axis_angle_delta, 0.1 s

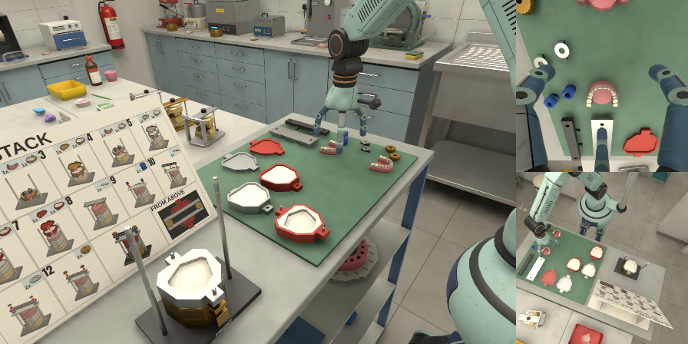R 447 -162 63, 0 0 -100, 50 87 0, 134, tips 0 -75 147, 65 37 147, -65 38 147. Base. Camera 49 588 476, 59 -61 -53, -74 -67 -5

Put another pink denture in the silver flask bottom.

position: 0.0 0.1 -0.1; gripper: 11.1; thumb: 0.0 1.1 0.0; index: -1.0 -0.6 0.0; middle: 1.0 -0.6 0.0
base: 0.0 0.0 0.0
